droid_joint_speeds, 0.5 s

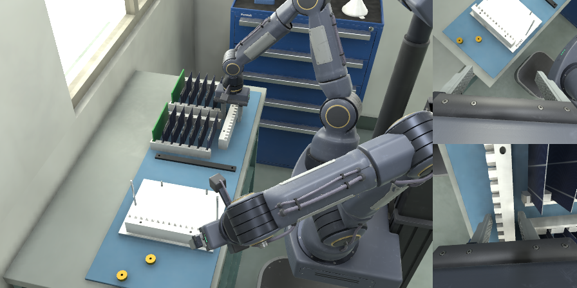R joints 12 24 -2 112 -28 43 -82, 408 -309 40, 0 0 -100, 100 -2 0, 45. L joints 24 -15 -11 107 13 76 -93, 310 351 272, 33 -42 -85, -79 -61 0, 110. Torso joints 532. Base. Camera 197 908 1058, 16 -72 -68, -98 -22 0

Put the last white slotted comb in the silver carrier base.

[0.00, 0.00, 0.00, -0.01, 0.00, 0.01, 0.00, 1.00, 0.00, 0.00, 0.00, 0.00, 0.00, 0.00, 0.00, 0.00, 0.000, 0.000, 0.000, 0.000]
